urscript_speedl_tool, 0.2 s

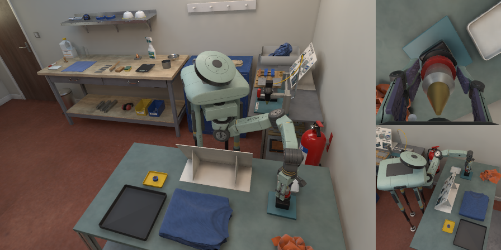R 377 1018 755, 0 100 0, 79 0 61, 62. Base. Camera 1977, -6 59 80, 99 11 0

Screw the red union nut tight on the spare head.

speedl(in_tool([0.000, 0.000, 0.000, 0.00, 0.00, -0.01]), a=5)
rq_move(167)
set_base([0.000, 0.000, 0.00])
